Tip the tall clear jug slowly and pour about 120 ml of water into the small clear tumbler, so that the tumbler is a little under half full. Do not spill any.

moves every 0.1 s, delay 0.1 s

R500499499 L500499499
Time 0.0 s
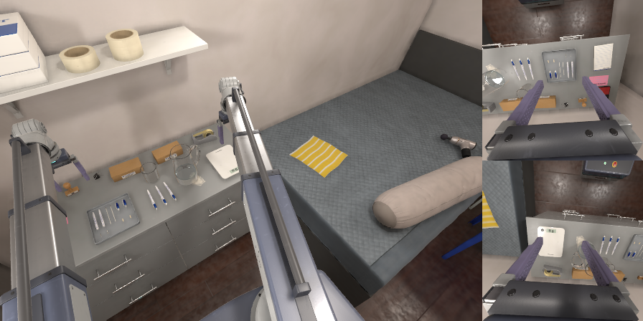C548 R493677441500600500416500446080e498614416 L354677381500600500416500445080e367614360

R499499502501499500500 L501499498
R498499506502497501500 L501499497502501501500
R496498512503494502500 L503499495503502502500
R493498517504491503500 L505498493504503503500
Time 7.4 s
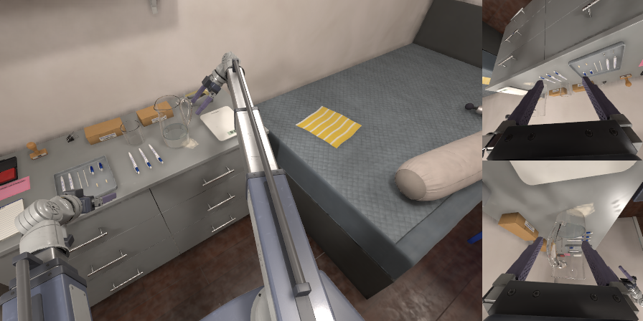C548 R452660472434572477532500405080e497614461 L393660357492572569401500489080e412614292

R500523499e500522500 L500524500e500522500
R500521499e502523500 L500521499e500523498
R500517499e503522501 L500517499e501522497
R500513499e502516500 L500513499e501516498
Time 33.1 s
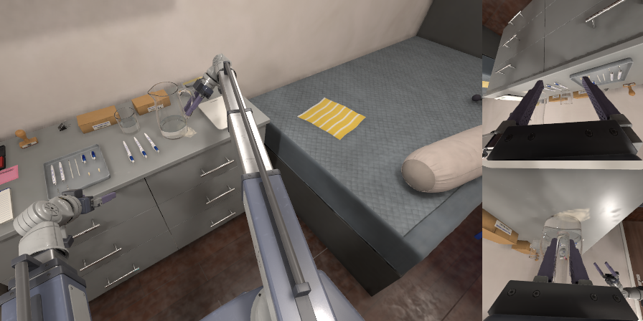C548 R445658460436569466546500411021e490614457 L393659357492571570401500489080e412614291

hold
hold
R499499498500500499529
hold
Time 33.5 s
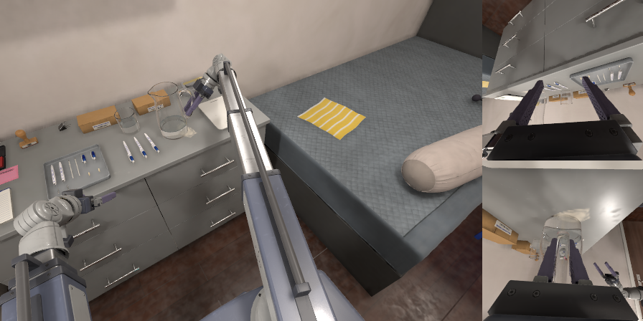C548 R445658460436569466546500411021e490614457 L393659357492571570401500489080e412614292

hold
hold
hold
hold
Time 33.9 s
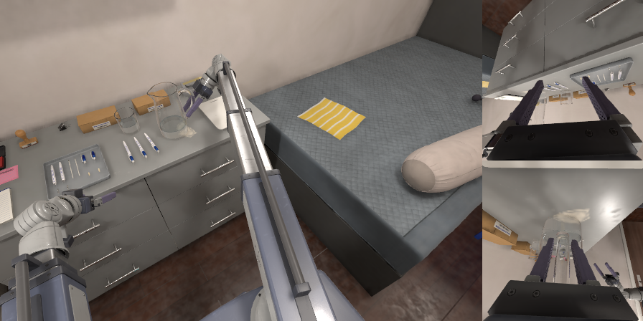C548 R444658460437570466546499411040e489614456 L393659357492571570401500489080e412614292

hold
hold
R501498500500500500530
R504498500
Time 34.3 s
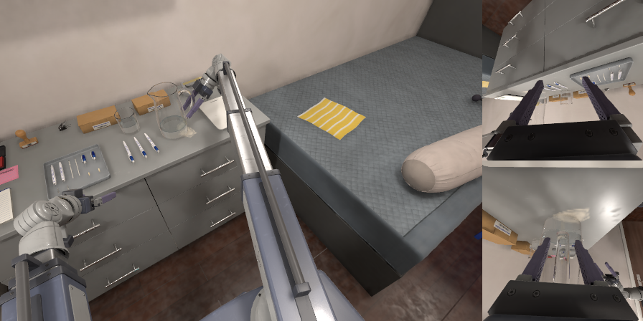C548 R444658460437569466546499411050e489614457 L393659357492571570401500489080e412614292

R509498501
R516498503
R521499505
R524499506
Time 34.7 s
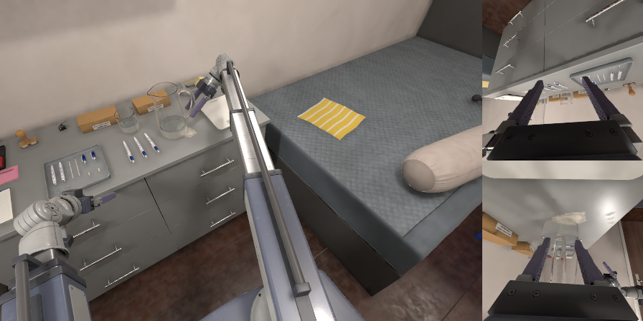C548 R449658461436569466546499411050e492614457 L393659357492571570401500489080e412614292

R525498505
R526498505
R526499505
R524499505
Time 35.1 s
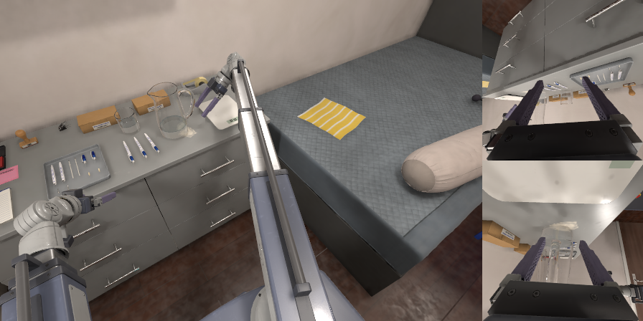C548 R460658464436569466546499411074e502614460 L393659357492571570401500489080e412614292

R522499505
R517498504
R511498502
R506499501
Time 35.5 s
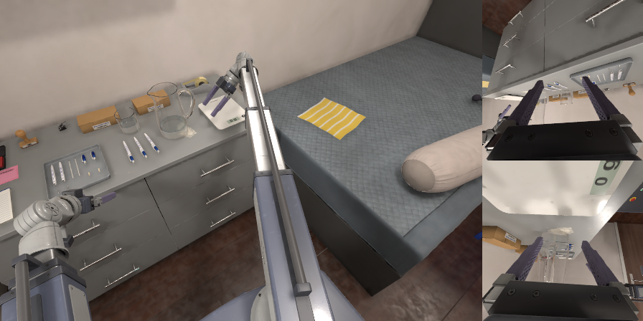C548 R468658466436569466546499411080e510614462 L393659357492571570401500489080e412614292

R502499500
hold
hold
hold
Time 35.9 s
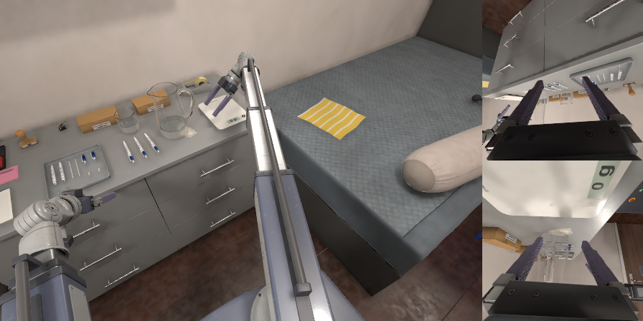C548 R469658466436569466546499411080e511614462 L393659357492571570401500489080e412614292

hold
hold
hold
R500498499
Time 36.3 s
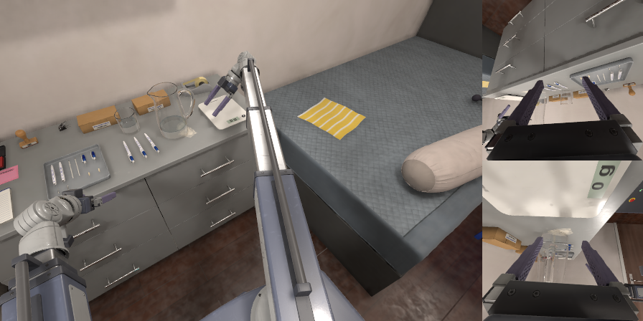C548 R469658466436569466546499411080e511614462 L393659357492571570401500489080e412614292

hold
hold
hold
hold
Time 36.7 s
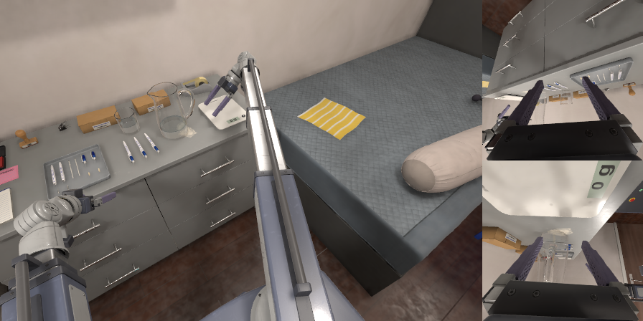C548 R469658466436569466546499411080e511614462 L393659357492571570401500489080e412614292

hold
hold
hold
hold
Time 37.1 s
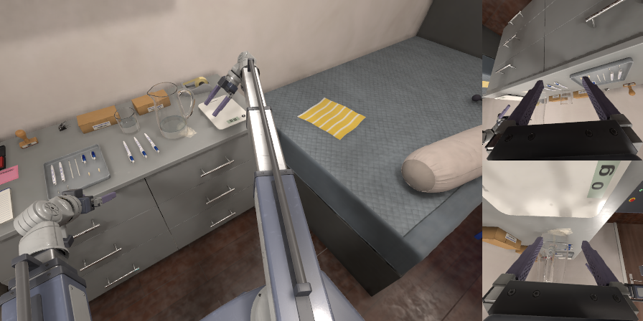C548 R469658466436569466546499411080e511614462 L393659357492571570401500489080e412614292

done
